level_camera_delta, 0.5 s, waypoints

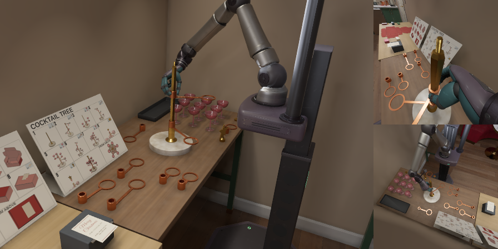R -37 492 1472, 19 86 -48, -95 4 -30, 23, tips 15 27 124, 24 64 125, 7 65 126, -10 43 56, -22 41 51. Base. Camera 775, 2 41 91, 100 -6 0

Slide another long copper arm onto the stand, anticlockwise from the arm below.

R501580502500501500485t504530488i498487496m499483493r500500500l501500501 B500500500
